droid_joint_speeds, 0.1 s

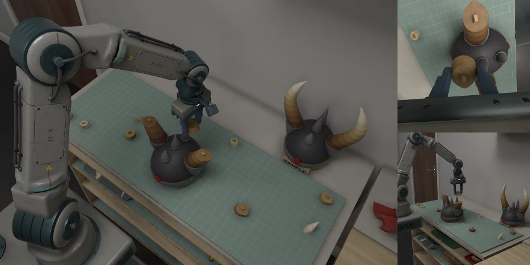R joints -21 23 -35 110 17 51 77, 515 -59 237, 1 0 -100, -99 17 -1, 42. Torso joints 559. Base. Camera 9 -441 1042, 49 34 -80, 59 -80 2

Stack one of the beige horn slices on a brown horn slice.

[-0.53, -0.24, 0.09, 0.28, -0.21, -0.16, 0.44, 0.71, 0.000, 0.000, 0.000, 0.00]
